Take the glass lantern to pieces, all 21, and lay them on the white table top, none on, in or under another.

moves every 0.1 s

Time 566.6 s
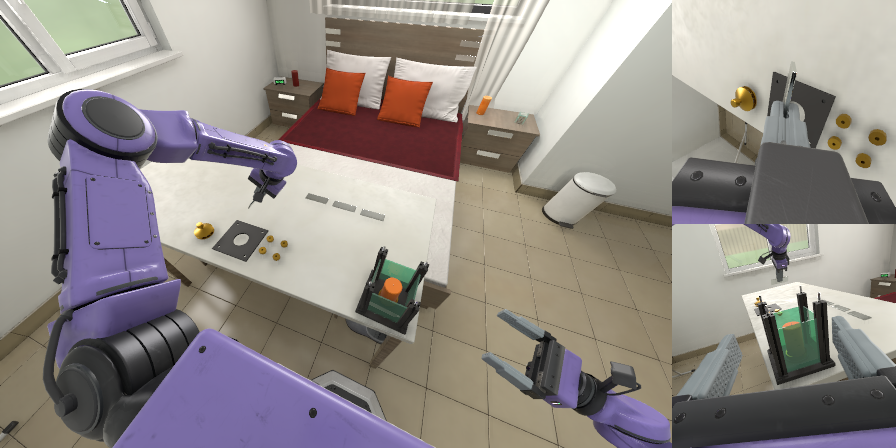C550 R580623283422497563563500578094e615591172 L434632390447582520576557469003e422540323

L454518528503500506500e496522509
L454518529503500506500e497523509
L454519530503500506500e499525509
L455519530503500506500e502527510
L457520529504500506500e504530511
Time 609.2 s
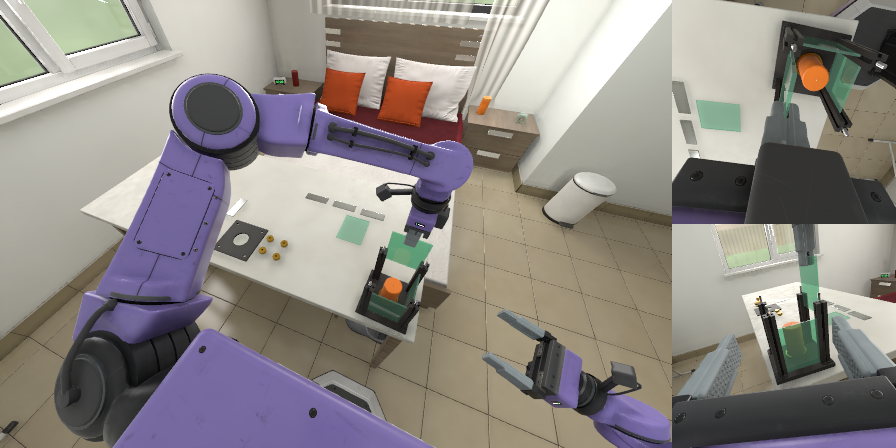C550 R580623283422497563563500578094e615591172 L544611331500600499459499409003e463535322

L500493500
L500493500
L500493500
L500493500
L500493500
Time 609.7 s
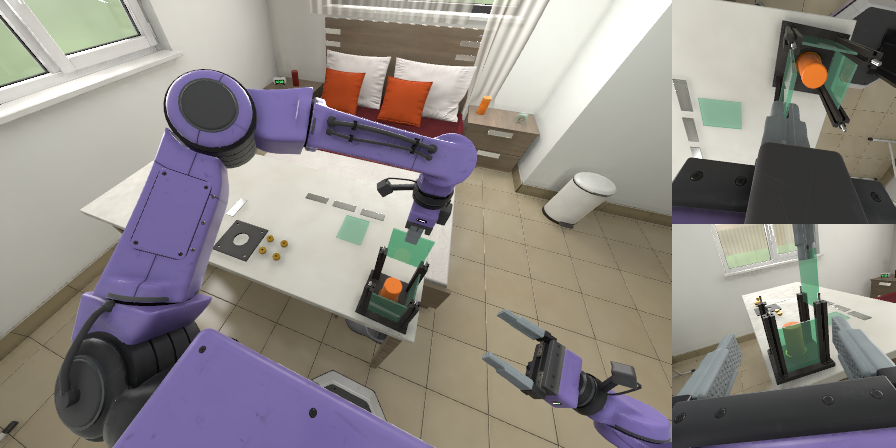C550 R580623283422496563563500578094e615591172 L544608331500600499459499409003e463534321

L500493500
L499493500
L500492500
L500492500
L500492500
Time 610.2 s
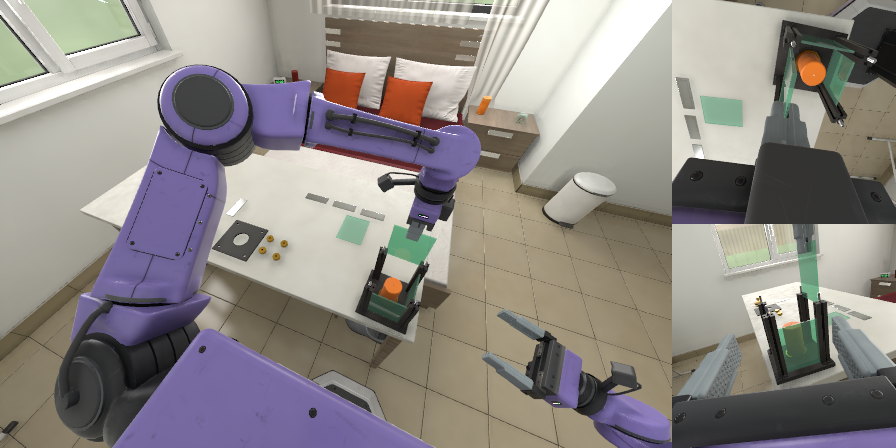C550 R580623283422496563563500578094e615591172 L544606331500600499459499409003e463532320

L500493500
L500493500
L500493500
L500494500
L500496500
